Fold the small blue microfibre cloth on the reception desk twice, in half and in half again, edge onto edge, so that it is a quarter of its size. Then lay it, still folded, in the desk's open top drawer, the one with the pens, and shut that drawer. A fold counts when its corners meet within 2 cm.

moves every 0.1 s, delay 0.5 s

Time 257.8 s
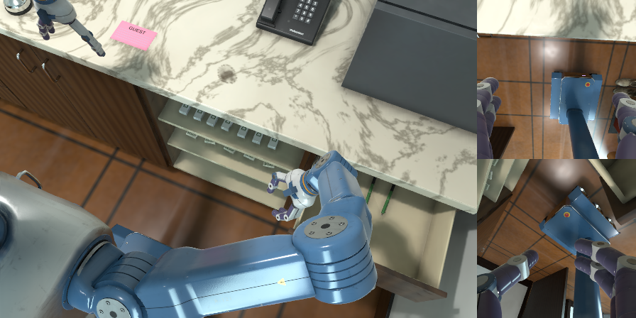C567 R522748327456590502534518408042t500470645i512529646m488529647e528637268 L396697412500600500592500461126t500575645i512426647m488426647e366598342

R534501485498486486500
R534502484498486486500
R534502484498486487500
R533502483497485488500
R531503482496485489500
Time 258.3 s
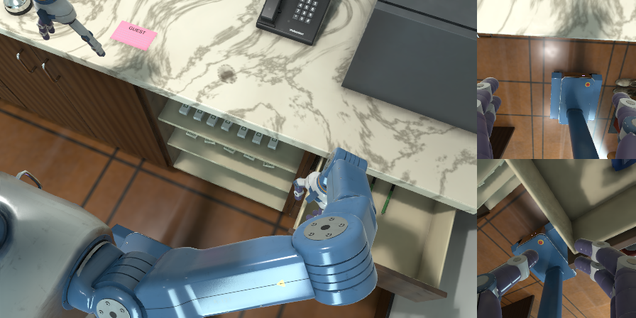C567 R544750324484599495561506421042t500470645i512529646m488529647e528637267 L396697412500600500592500461126t500575645i512426647m488426647e366598342

R531504482495484489500
R528507483495484489500
R525512485495485488500
R521523488494490487500
R516533492494495487500
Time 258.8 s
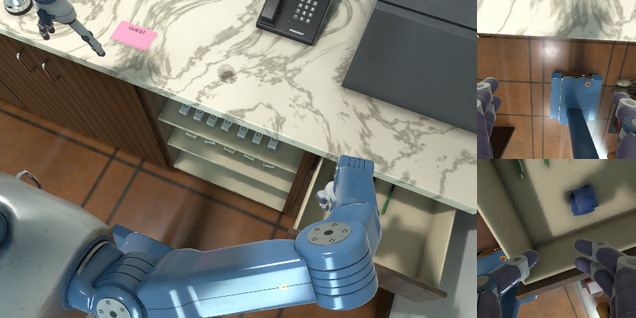C567 R563752319509599491579487440042t500470645i512529646m488529647e529639266 L396697412500600500592500461126t500575645i512426647m488426647e366598342

R510542498494498487500
R504545501495499488500
R500544502496500489500
R499542501496500490500
R498532499
